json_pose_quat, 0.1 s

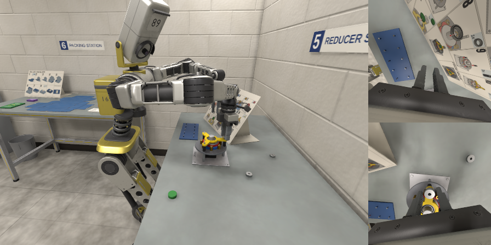R 466 -113 117, 0 0 -100, 23 -97 0, 34. L 460 161 148, 0 0 -100, 88 -48 0, 18. Base. Camera 275 -854 485, 0 93 -38, 100 0 1
{"right": {"position": [0.466, -0.113, 0.117], "rotation": [0.000, 0.993, 0.114, -0.001], "gripper": 0.034}, "left": {"position": [0.460, 0.161, 0.148], "rotation": [0.002, -0.860, -0.511, -0.001], "gripper": 0.018}, "base": [0.000, 0.000, 0.000]}

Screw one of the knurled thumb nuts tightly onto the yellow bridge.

{"right": {"rotation": [0.001, 0.932, 0.363, -0.001]}, "left": {"position": [0.461, 0.161, 0.148]}}
